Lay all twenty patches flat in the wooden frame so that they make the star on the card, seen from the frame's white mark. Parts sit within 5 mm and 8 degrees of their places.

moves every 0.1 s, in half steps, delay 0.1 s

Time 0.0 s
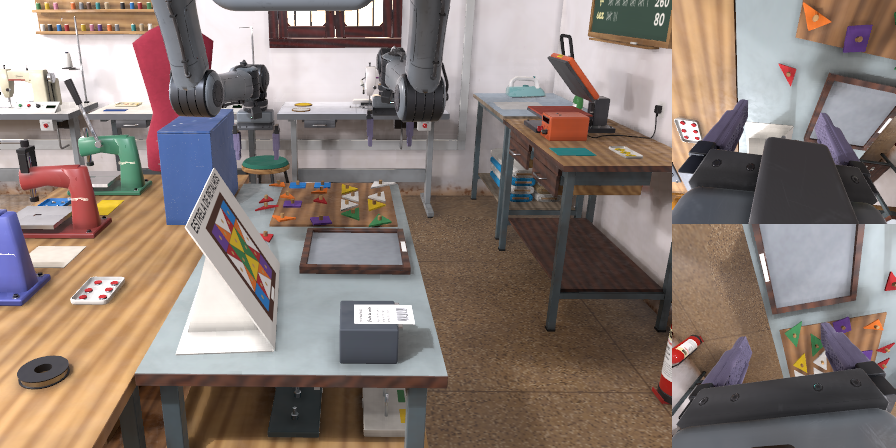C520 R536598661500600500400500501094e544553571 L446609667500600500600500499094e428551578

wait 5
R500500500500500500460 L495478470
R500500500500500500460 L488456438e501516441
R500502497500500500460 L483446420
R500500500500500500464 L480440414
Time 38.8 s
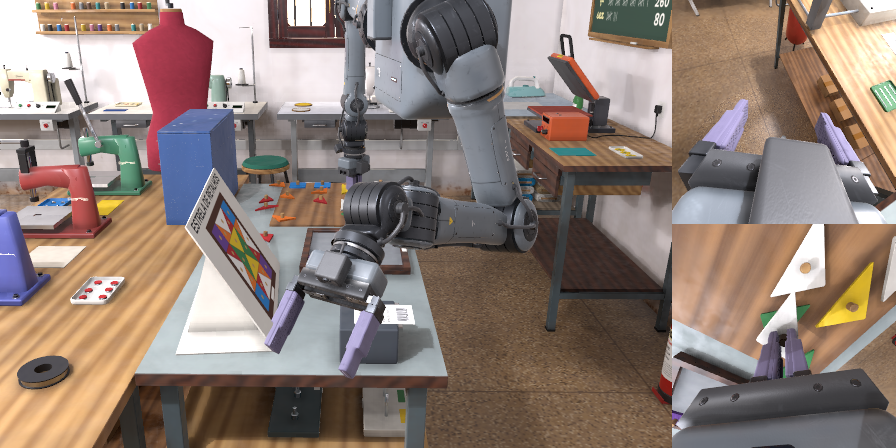C520 R513652711500600501568499573011e514507704 L493606408461564434414500551094e575598506

R499502387500448500500e497506500
R499502387500446500500
R500506388499446498500
R501508392499450498500
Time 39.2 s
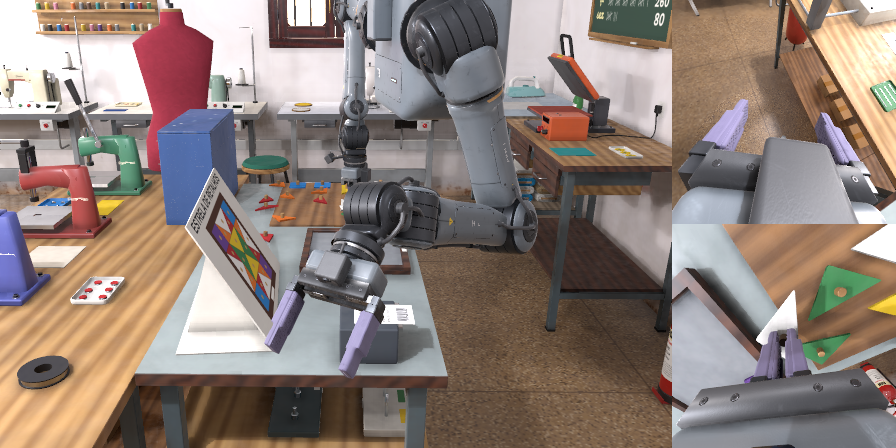C520 R513653685500600501533499594011e513508704 L493606408461564434414500551094e575599506

R501508401500454500500
R499508421500462500500
R501506443500474500500
R499504469500486500500
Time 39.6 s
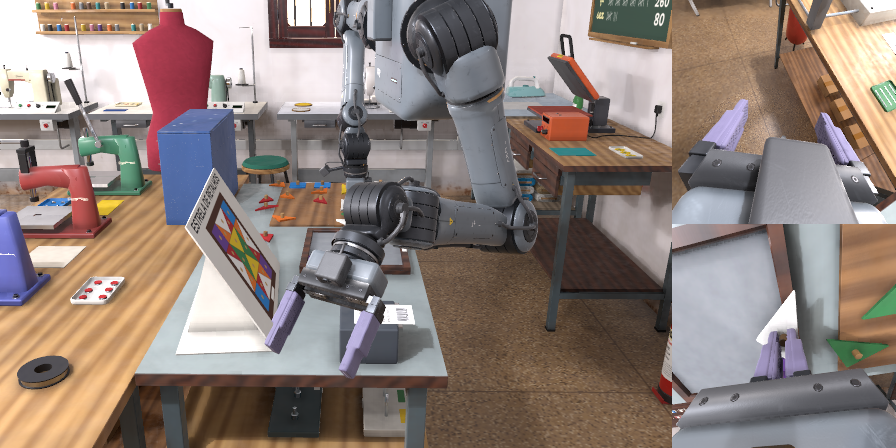C520 R513654665500600501501499600011e513517704 L493606408461564434414500551094e575599506

R501502486500494500500
hold
R500500500
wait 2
R500510500500498500500
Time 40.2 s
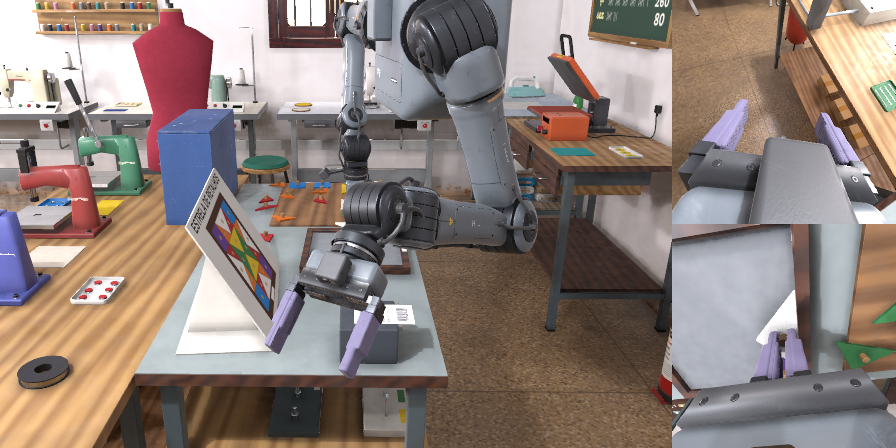C520 R513655662500600501496499600011e513520704 L493606408461564434414500551094e575599506

R500520500
R500526500
R500526500
R500518503
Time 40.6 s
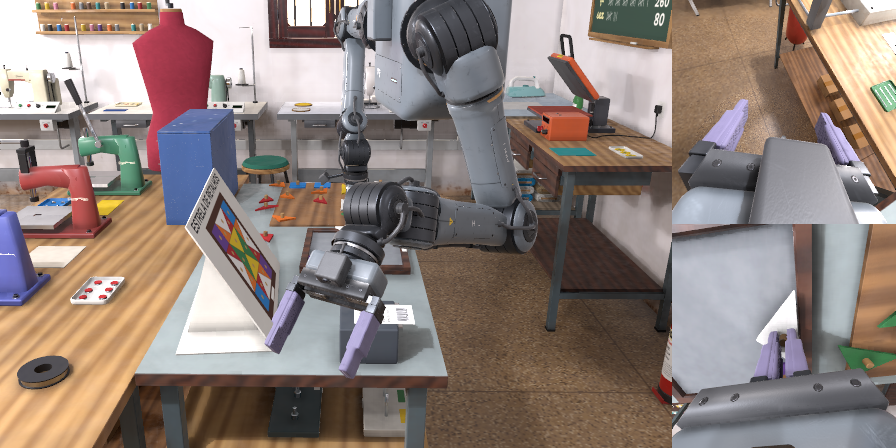C520 R513659663500600501495499600011e513524704 L493606408461564434414500551094e575599506

R500510503
R500504503
R501502502500500500519
hold
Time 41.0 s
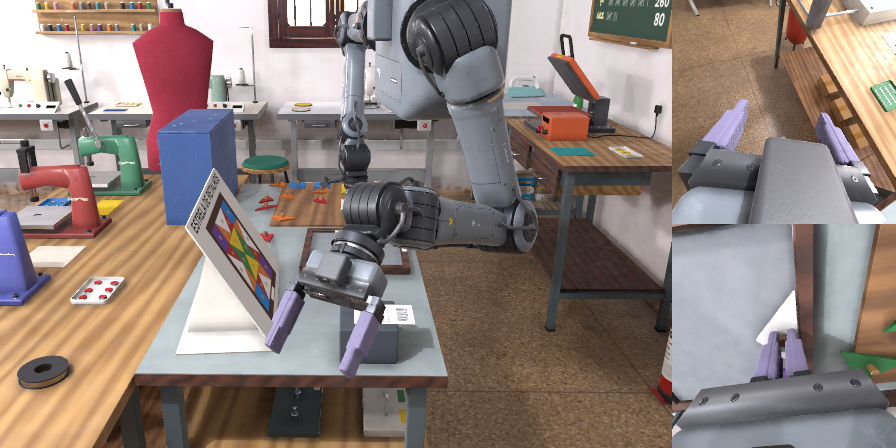C520 R513661663500600501495499600011e514526704 L493606408461564434414500551094e575599506

R500500500
hold
hold
hold
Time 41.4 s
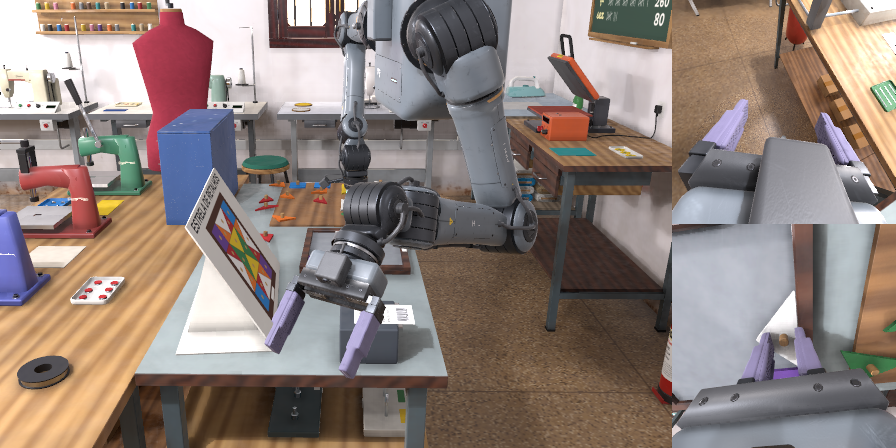C520 R513662663500600501495499600030e514526704 L493606408461564434414500551094e575599506

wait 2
R500488500
R500478503
R498472513500502500500
R497472527500504500500
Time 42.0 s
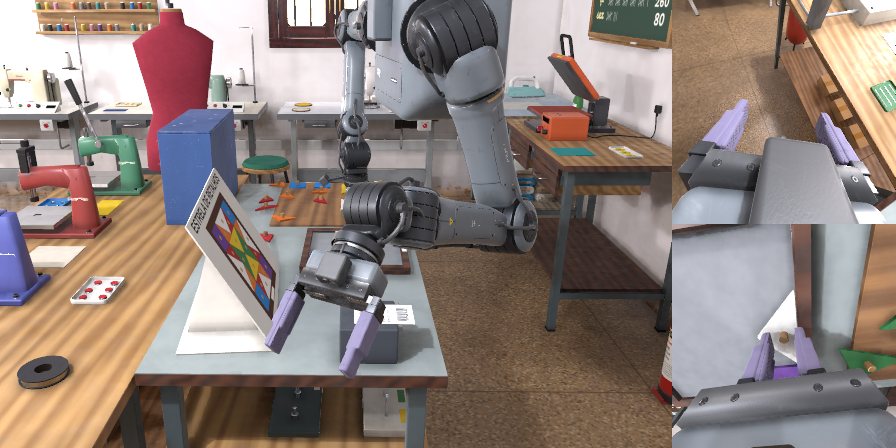C520 R513659663500600501495499600030e513524704 L493606408461564434414500551094e575599506

R496478556500508500500
R496486586500512500500
R492492606500514500500
R491496614499516498500
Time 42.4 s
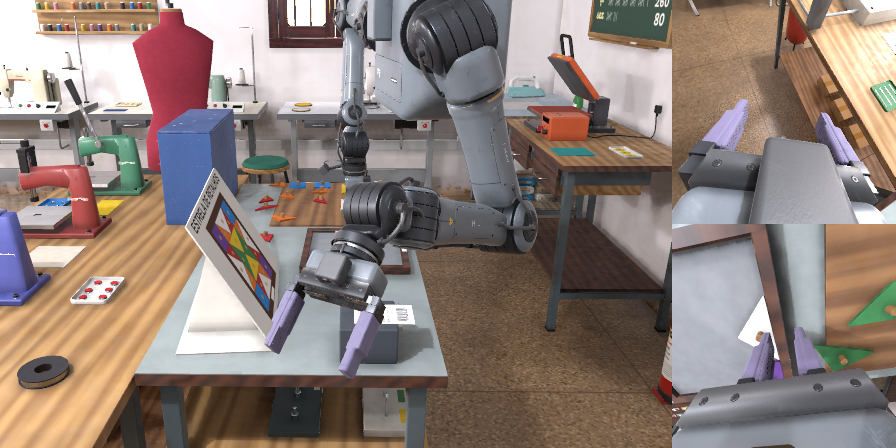C520 R512654675500600501501499600030e513514704 L493606408461564434414500551094e575599506

R491498617499516498500
R491500617500516500500
R491502617501516502500
R492506616500516500500
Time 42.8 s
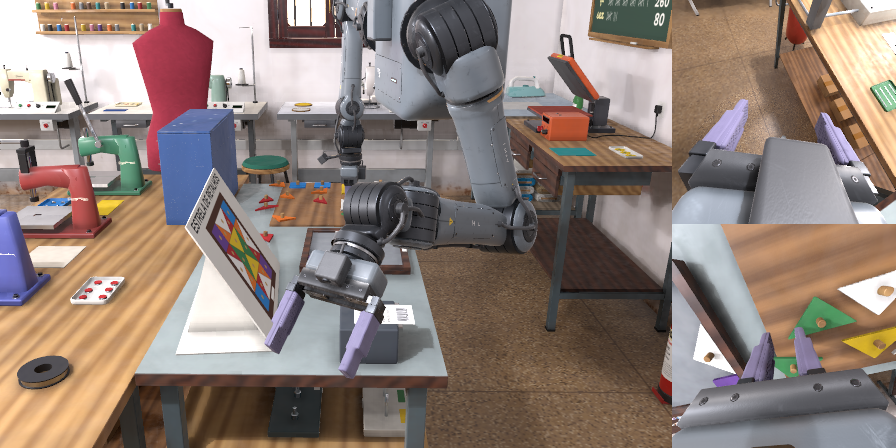C520 R510654701501600500514500599030e513508703 L493606408461564434414500551094e575599506

R491512611498516501500
R491514601500514500500
R495512579500512500500
R496510556501508502500
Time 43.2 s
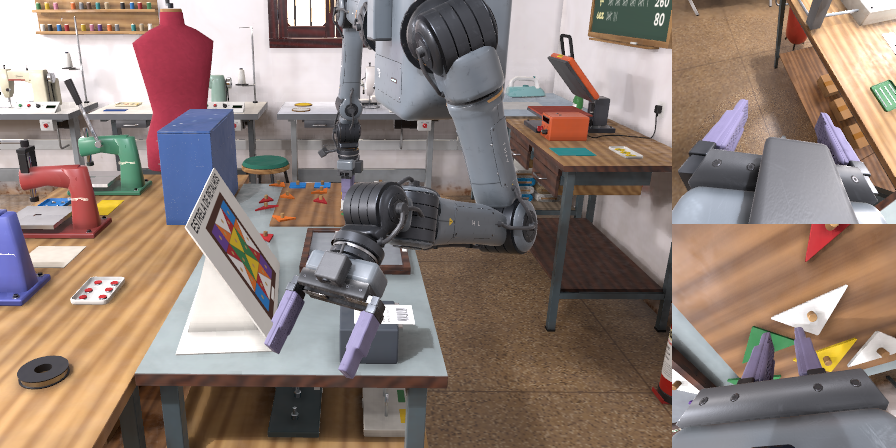C520 R509656726500600500526500597030e513513704 L493606408461564434414500551094e575599506

R498506534503504500500
R499504514
R498502504500500500500
hold
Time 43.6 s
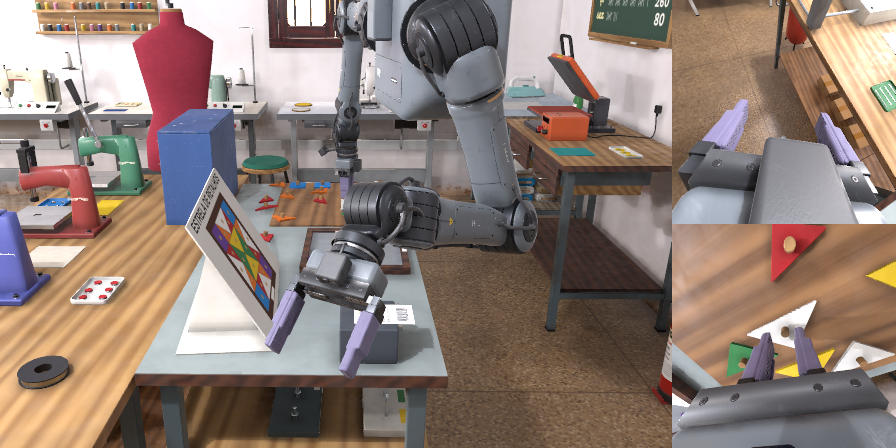C520 R508658735500600500530500595030e514517704 L493606408461564434414500551094e575599506

hold
R500510500
R501520502
R500524500
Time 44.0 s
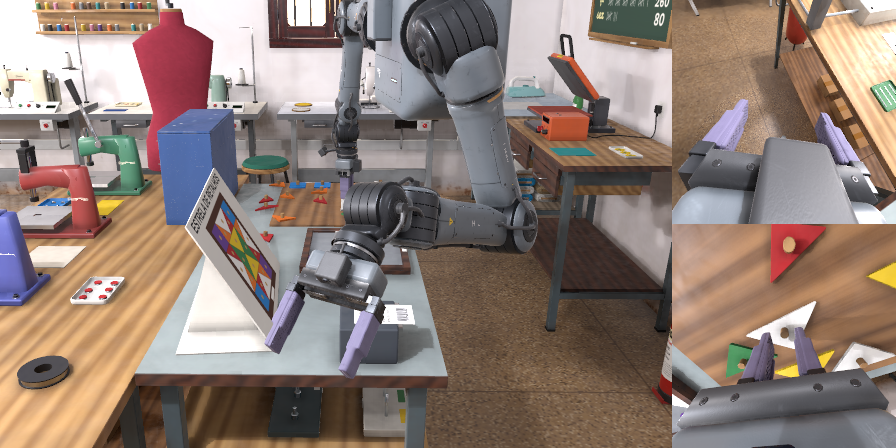C520 R508659735500600500530500595030e514518704 L493606408461564434414500551094e575599506

R500524500
R500516500
hold
hold
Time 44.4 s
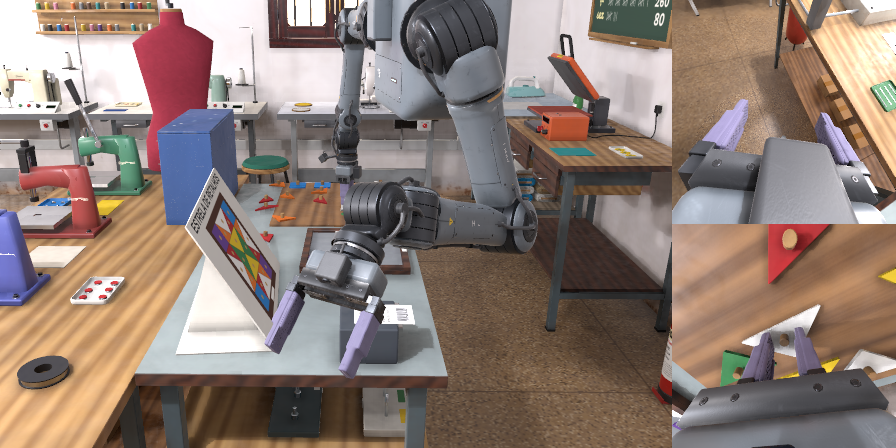C520 R508663735500600500530500596030e514523704 L493606408461564434414500551094e575599506

R498498501500500500470
R500500500
hold
hold
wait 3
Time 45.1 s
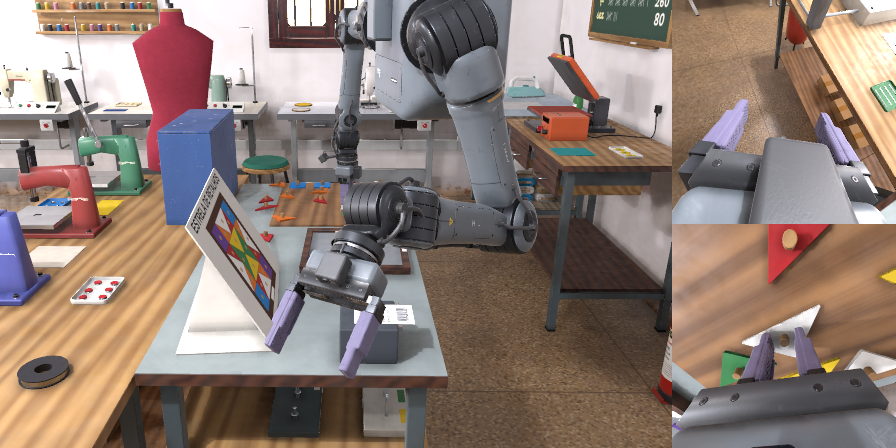C520 R508663735500600500530500596030e514523704 L493606408461564434414500551094e575599506

hold
hold
hold
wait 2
R500486500
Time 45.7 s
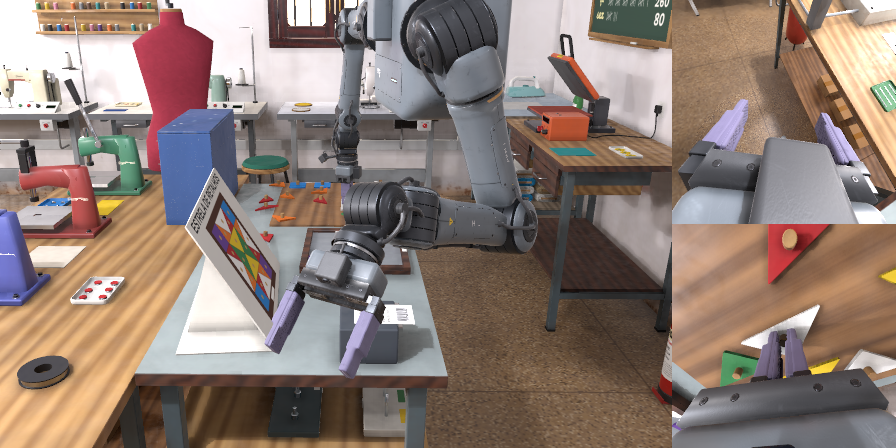C520 R508663735500600500530500596011e514523704 L493606408461564434414500551094e575599506

R499470498
R498460491
R496460474
R490468443
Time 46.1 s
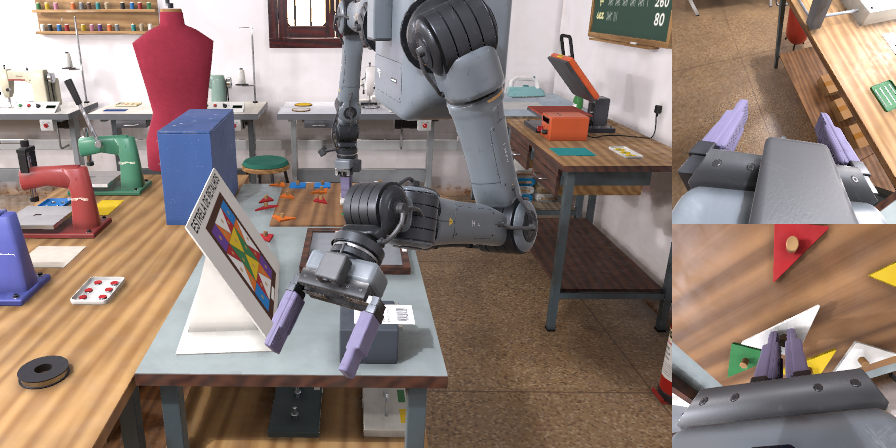C520 R508657733500600500530500595011e513517704 L493606408461564434414500551094e575599506

R481480415500502500500
R477490395
R476496385
R476498385e503496500
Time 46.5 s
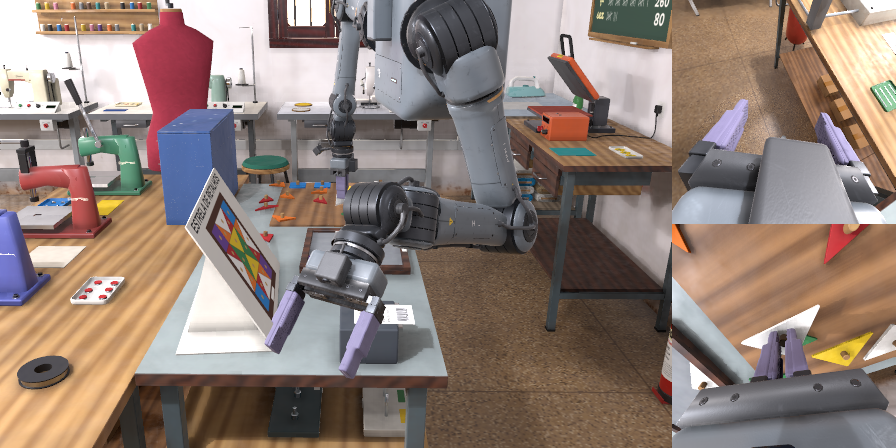C520 R504652713500600500531500595011e512508703 L493606408461564434414500551094e575599506

R476500385e504508502
R475502384e503516503
R478502384
R476500385
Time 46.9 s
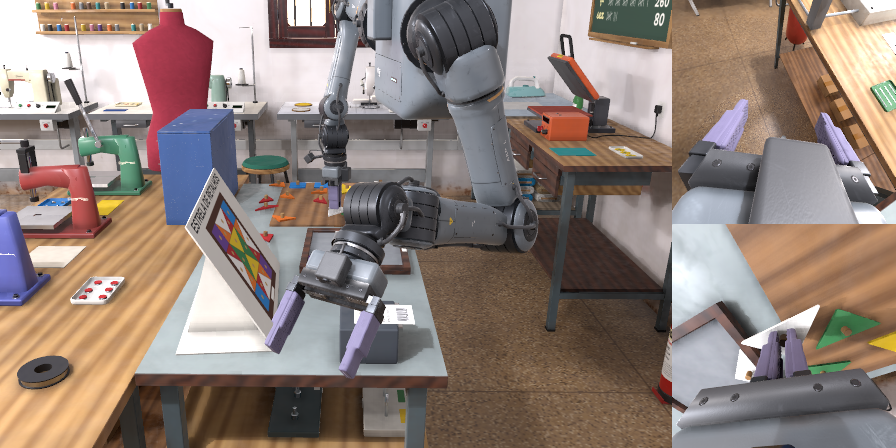C520 R498652687500600500530500595011e513509704 L493606408461564434414500551094e575599506

R476502385
R475504384499500498500
R476506385
R477506389
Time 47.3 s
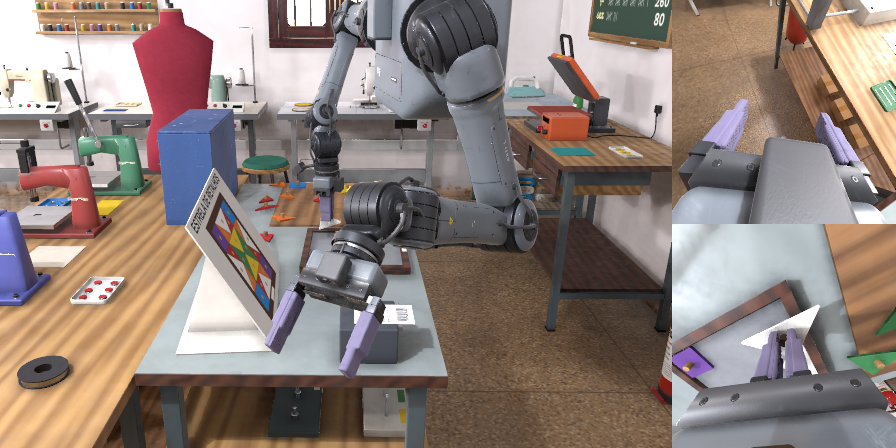C520 R493653662500600500530500595011e512520704 L493606408461564434414500551094e575598506

R480508398
R483508420
R487506442
R494504468
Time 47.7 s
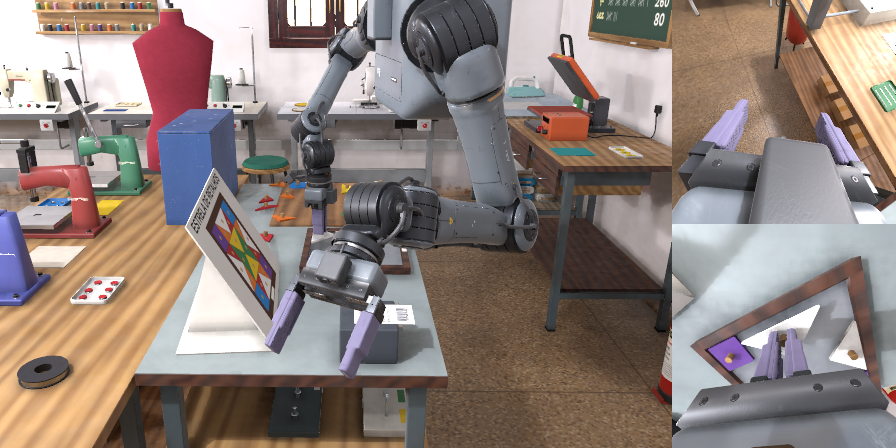C520 R488654641501600500530500595011e509538701 L493606408461564434414500551094e575598506

R499504487
R500502497
hold
hold
R500510500
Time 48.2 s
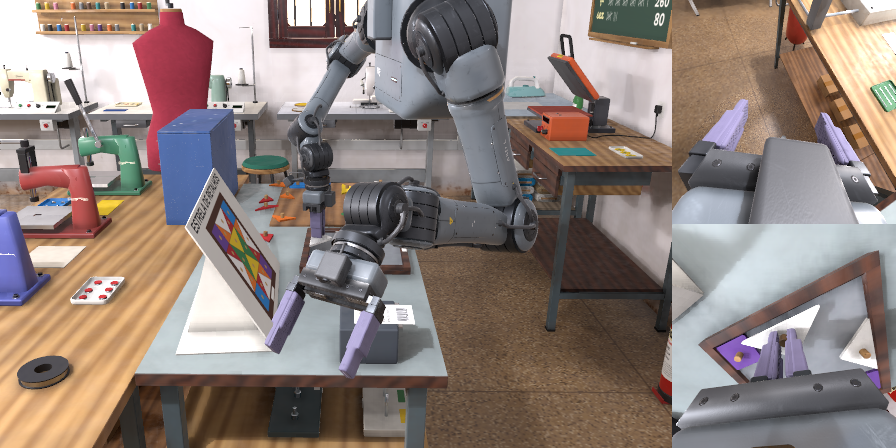C520 R488655638501600500530500595011e508543699 L493606408461564434414500551094e575598506

R501520502
R501524502502500499500
R498524501
R497518500
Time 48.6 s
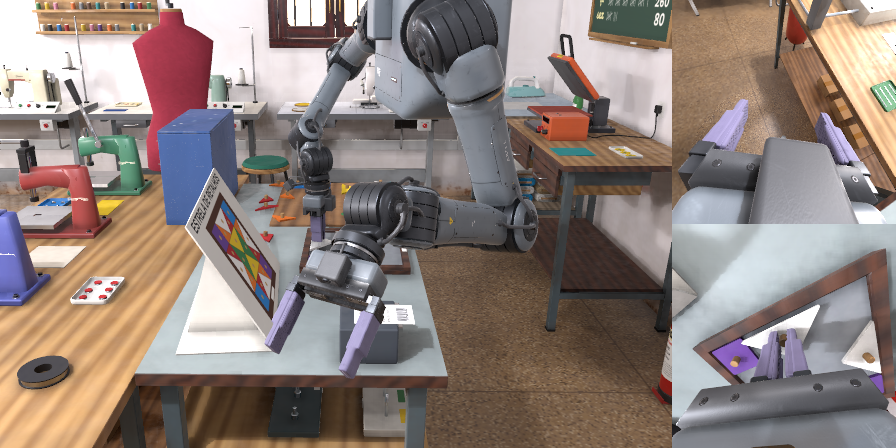C520 R488659639501600500530499595011e508546698 L493606408461564434414500551094e575598506

R497512500
hold
R500502500500500500519
hold
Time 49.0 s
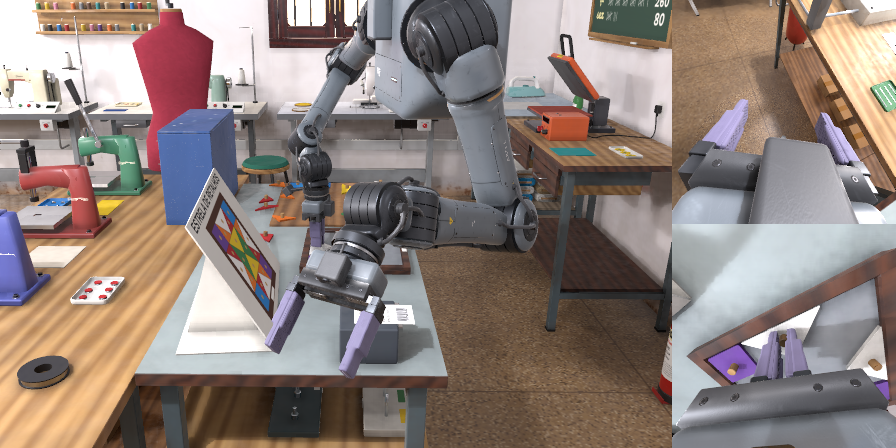C520 R487662639501600500530499595011e508548697 L493606408461564434414500551094e575598506

hold
hold
hold
hold
hold
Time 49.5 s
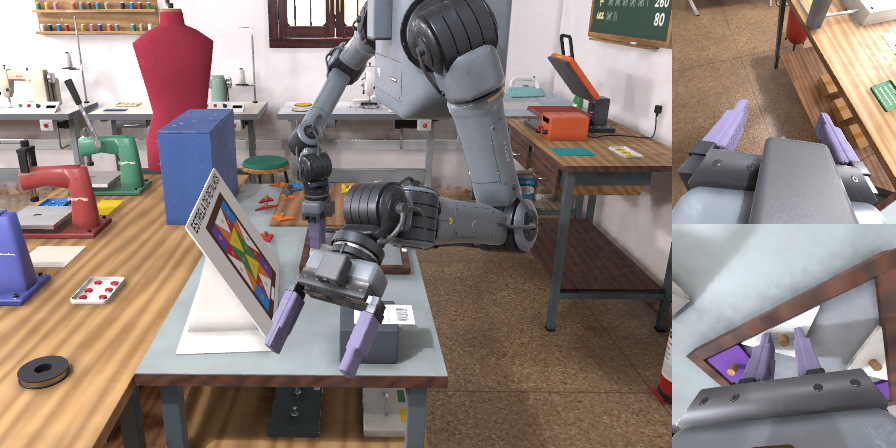C520 R488662639501600500530499595030e508548698 L493606408461564434414500551094e575598506

hold
R500488500
R500478503
R502472511500502500500
R510470526
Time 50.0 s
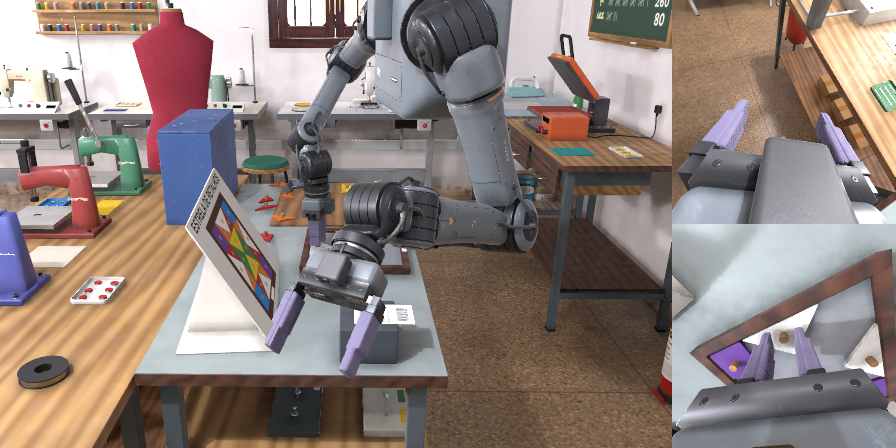C520 R488659639501600500530499595030e508546698 L493606408461564434414500551094e575598506

R523478554500504500500
R534486582500508500500
R542492602498510501500
R544496611498508501500
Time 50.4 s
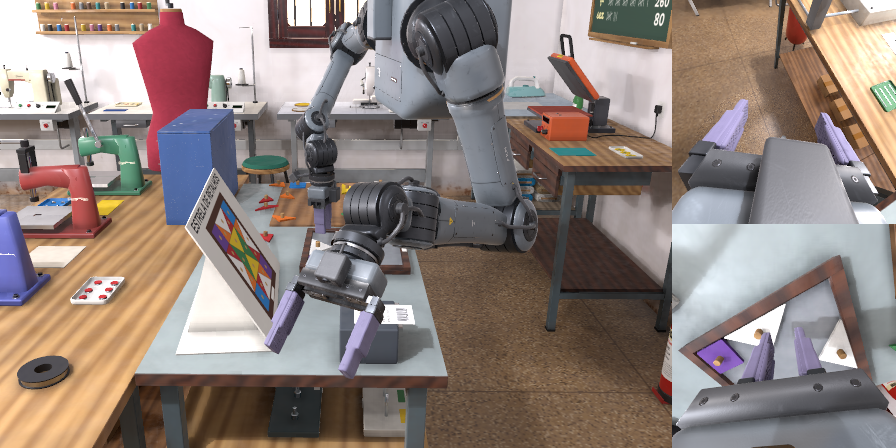C520 R492654650501600501534499594030e510532703 L493606408461564434414500551094e575599506

R545498612500508500500
R545498612500510500500
R545500612498510501500
R546500614500510500500
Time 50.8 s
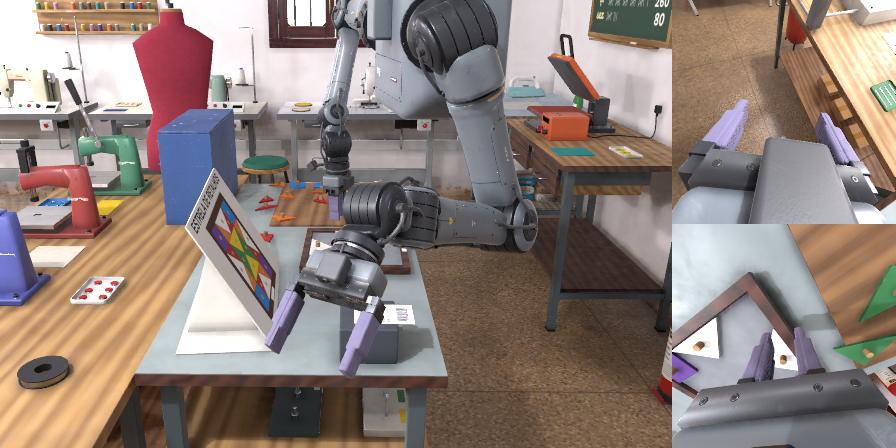C520 R502654675501600500541499591030e512514704 L493606408461564434414500551094e575599506

R547500611501510502500
R547500611501508502500
R545500612500508500500
R545500612500510500500
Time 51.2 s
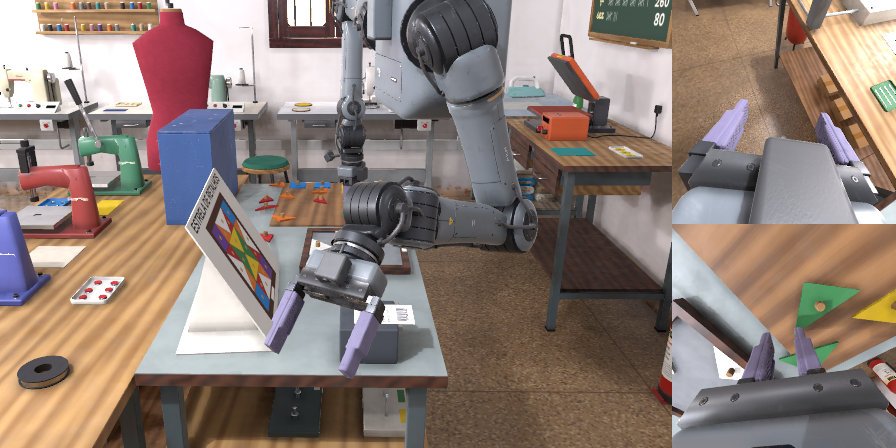C520 R513654700500600500547499588030e512508703 L493606408461564434414500551094e575599506

R547500611500510500500
R545500609500510500500
R545502612500510500500
R544508611501508502500
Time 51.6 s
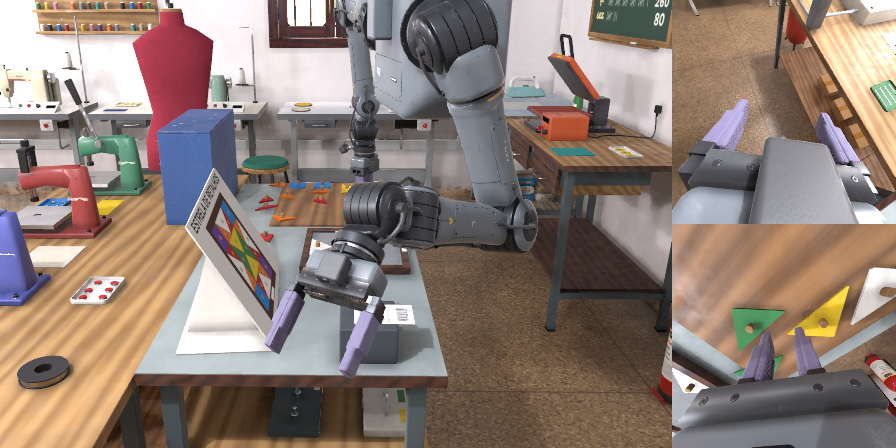C520 R523654725501600500554500584030e513511704 L493606408461564434414500551094e575599506

R544512605501508502500
R540514598500508500500
R532514579500506500500
R522510555503506500500
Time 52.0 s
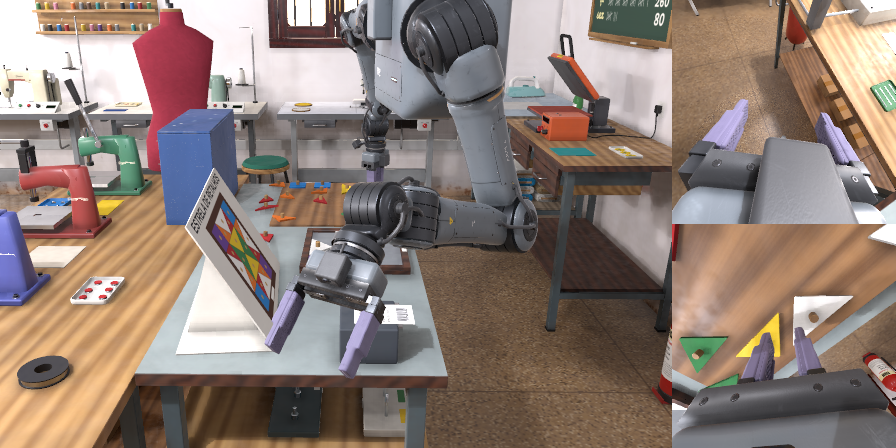C520 R533656749500600499559501580030e517525705 L493606408461564434414500551094e575599506

R512506532
R505504514
hold
R501502502500500500500
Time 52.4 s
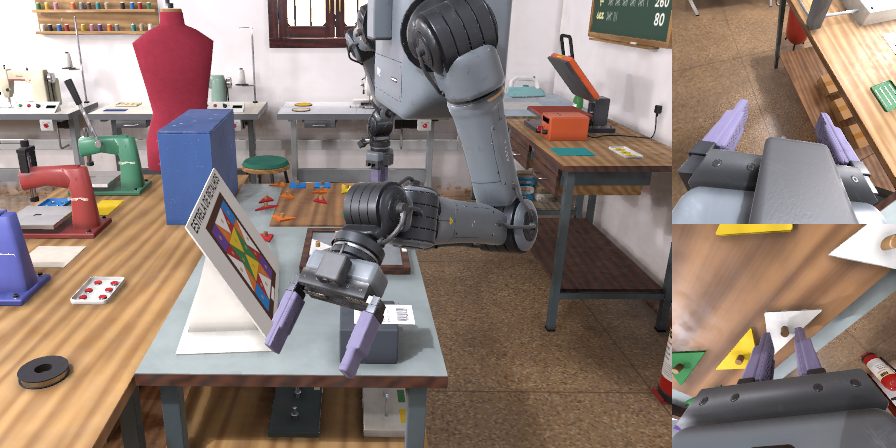C520 R536658757500600500561500579030e521533704 L493606408461564434414500551094e575599506

hold
hold
R497508500
R497518500
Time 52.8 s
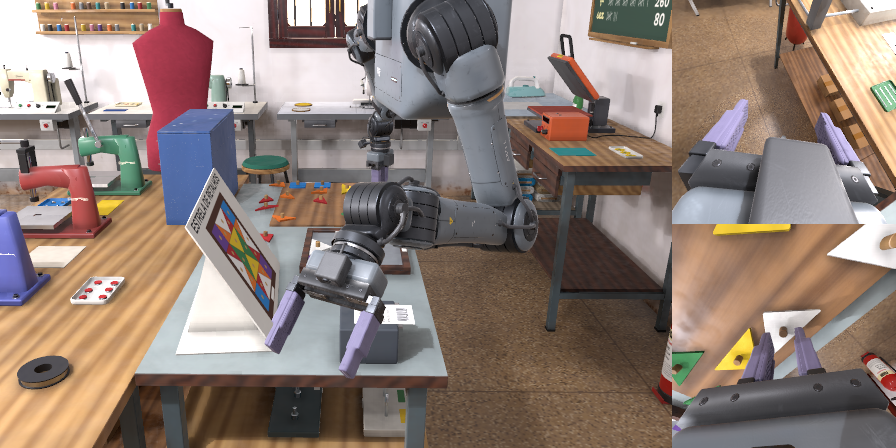C520 R536658757500600500561500579030e521534704 L493606408461564434414500551094e575598506

R500526500
R500526500
R500514500
hold
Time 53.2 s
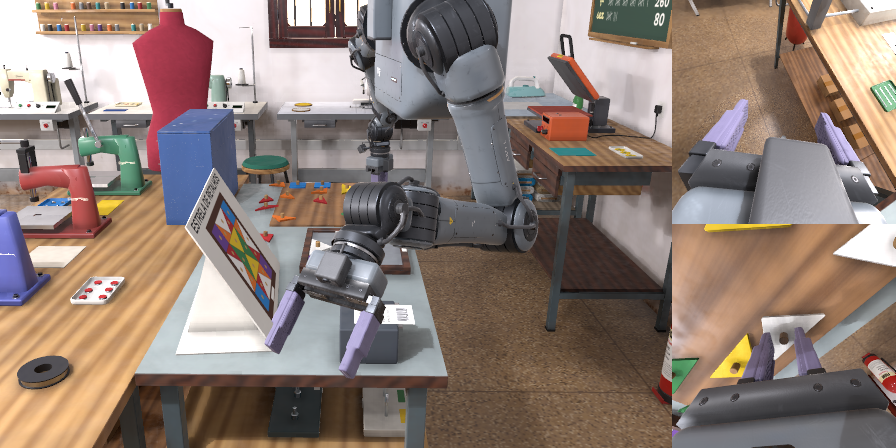C520 R536663757500600500562500579030e523539703 L493606408461564434414500551094e575599506

hold
R500500500500500500470
hold
R500502500
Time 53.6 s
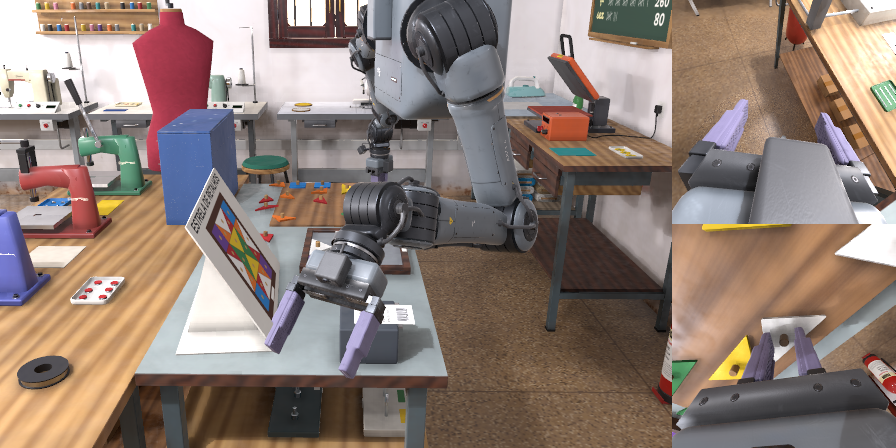C520 R536663757500600500561500579030e523539703 L493606408461564434414500551094e575598506

hold
hold
hold
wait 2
R500484500
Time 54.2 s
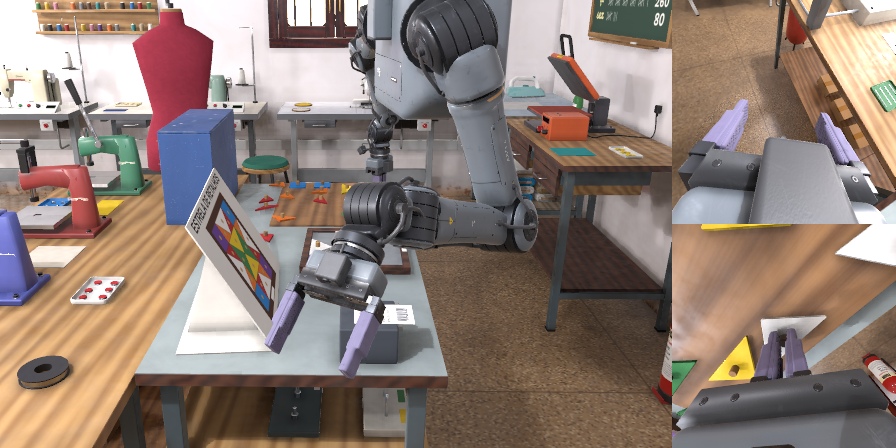C520 R536663757500600500561500579011e523540703 L493606408461564434414500551094e575598506

R500468500
R501460492
R501460470
R501470438
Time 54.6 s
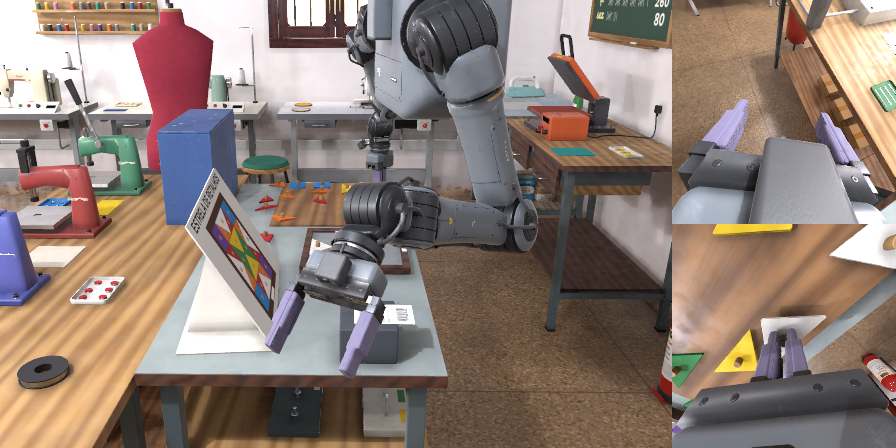C520 R536658756500600500562500579011e521533704 L493606408461564434414500551094e575598506

R500482406
R502490384
R502494375
R503498373e492460497
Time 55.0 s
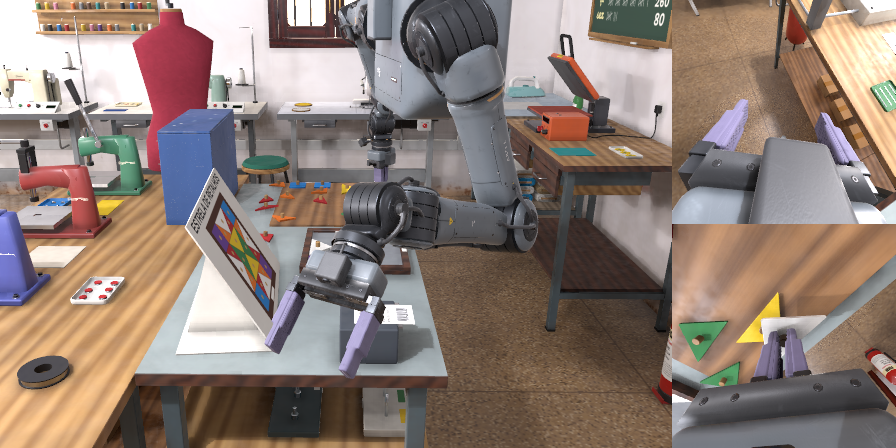C520 R536653737500600501561499579011e515517704 L493606408461564434414500551094e575598506

R503500373e502474499
R503502373
R502502375
R503502373
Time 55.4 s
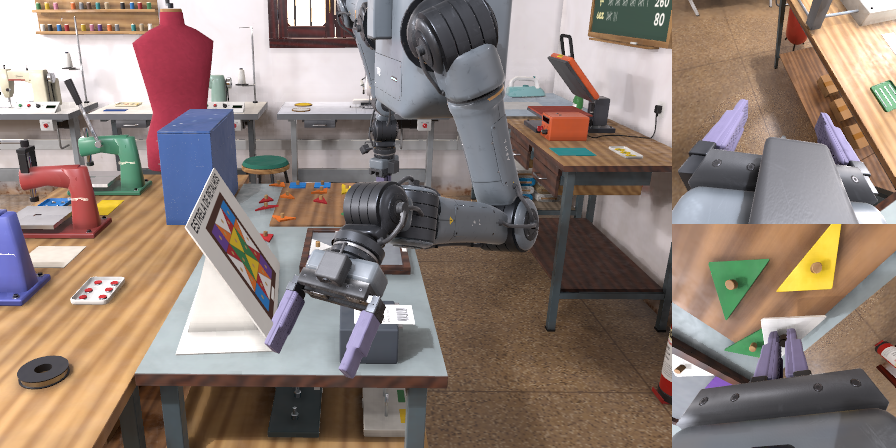C520 R537652705500600500561500579011e514510704 L493606408461564434414500551094e575598506

R501500374500502500500
R501500374
R503502373
R504504374
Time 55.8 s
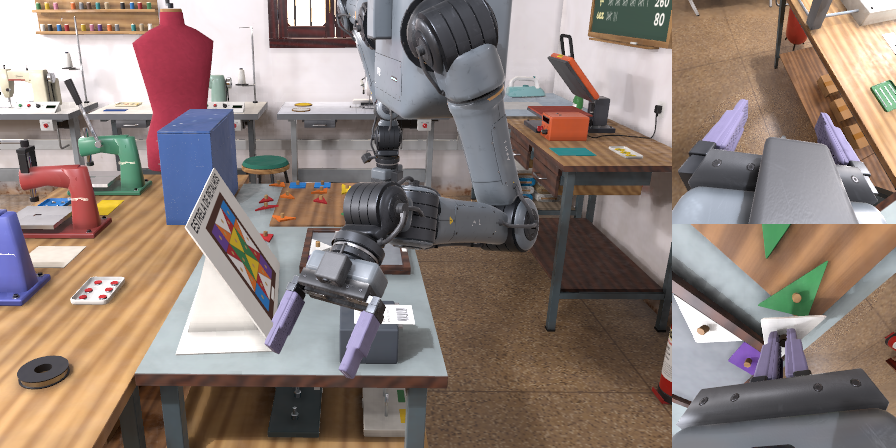C520 R537652681500600501562499578011e514514704 L493606408461564434414500551094e575598506

R502506375
R501508380
R501508390
R503508412
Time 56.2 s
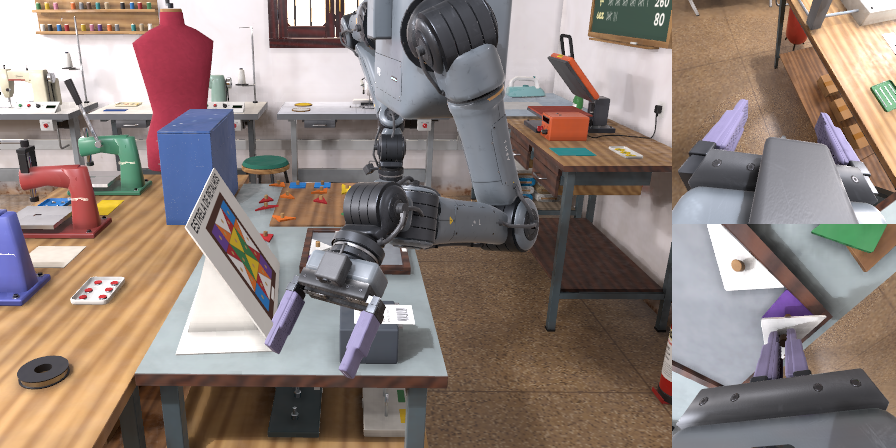C520 R537654653500600500562499578011e517528704 L493606408461564434414500551094e575598506

R501506438
R501504465
R501502486
R500502497
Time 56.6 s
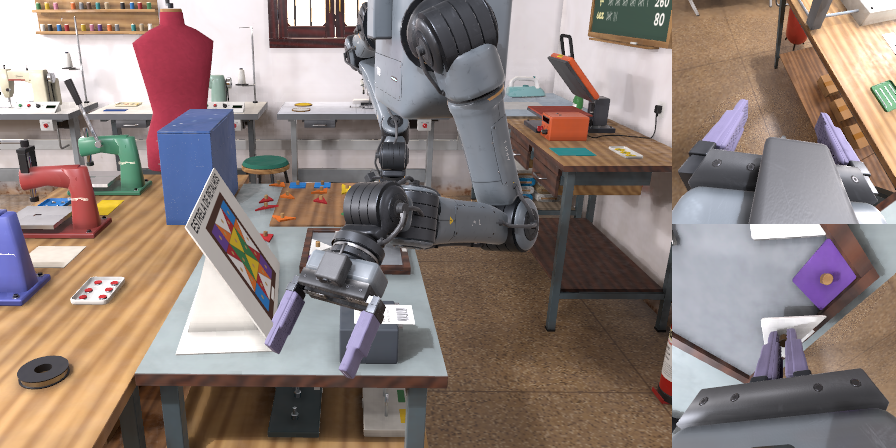C520 R538655638500600500562499578011e519540702 L493606408461564434414500551094e575598506

hold
hold
hold
R500508500499500498500
